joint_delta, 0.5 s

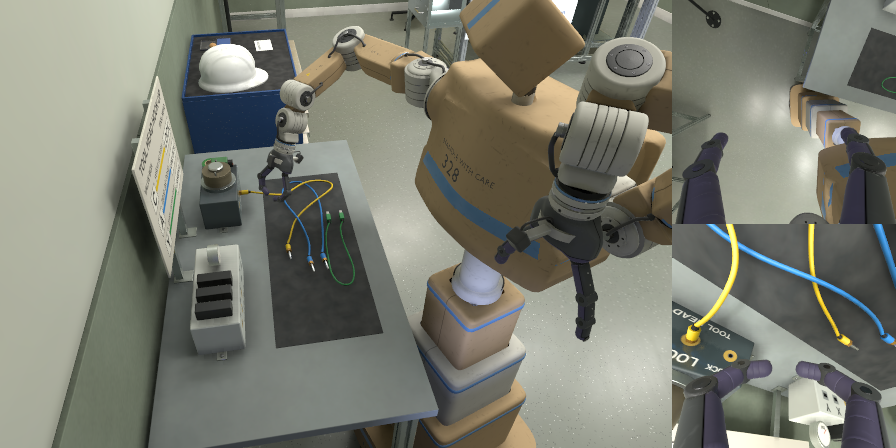R joints 82 88 -107 103 -40 -4 -7, 363 -502 98, 41 13 -90, -32 95 -1, 24, tips 0 -20 130, 0 20 131. L joints -4 147 43 114 -84 63 -126, 256 318 473, 0 0 -100, 0 -100 0, 126, tips 0 75 146, 0 -74 147. Torso joints 621. Base. Camera 696 582 975, -34 -67 -66, -89 46 -1

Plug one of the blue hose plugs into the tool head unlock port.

R527424463571486569291500t500500500i500500500 L500499501502501499502500 B500500500
